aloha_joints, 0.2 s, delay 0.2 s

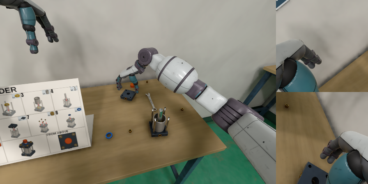R joints 94 26 -54 82 74 -73 -18, 842 -1 917, -1 0 -100, 45 89 0, 99, tips 21 -2 154, 34 118 155, 9 117 155. L joints 99 41 -24 106 53 -116 31, 741 306 1233, 0 0 -100, -100 0 0, 119, tips 21 14 152, 30 -130 154, 6 -130 154. Torso joints 399. Base. Camera 234 -8 1363, 79 -7 -61, -9 -100 0
[1.735, 0.715, -0.412, 1.843, 0.928, -2.016, 0.546, 1.00, 0.021, 0.014, 0.152, 0.030, -0.130, 0.154, 0.006, -0.130, 0.154, 1.632, 0.446, -0.951, 1.438, 1.287, -1.271, -0.321, 0.83, 0.021, -0.002, 0.154, 0.034, 0.118, 0.155, 0.009, 0.117, 0.155, 0.399, 0.000, 0.000, 0.000]

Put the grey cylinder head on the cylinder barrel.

[1.735, 0.715, -0.412, 1.842, 0.928, -2.016, 0.545, 1.00, 0.021, 0.013, 0.152, 0.030, -0.130, 0.154, 0.006, -0.130, 0.154, 1.600, 0.443, -0.958, 1.428, 1.270, -1.240, -0.339, 0.80, 0.021, 0.000, 0.154, 0.034, 0.117, 0.154, 0.009, 0.115, 0.155, 0.399, 0.000, 0.000, 0.000]
